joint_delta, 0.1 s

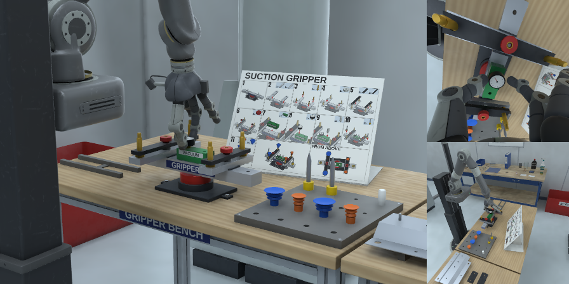R joints 8 28 8 132 -15 15 -6, 480 4 140, 12 2 -99, 97 22 12, 40, tips 0 -33 176, 30 123 159, 0 30 178, -30 122 159. Torso joints 940. Base. Camera -924 -1084 555, 79 57 -24, 58 -81 -1

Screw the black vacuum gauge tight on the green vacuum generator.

R501500500500501501501499t500501500i500501499m500500500r500501499 B500500500
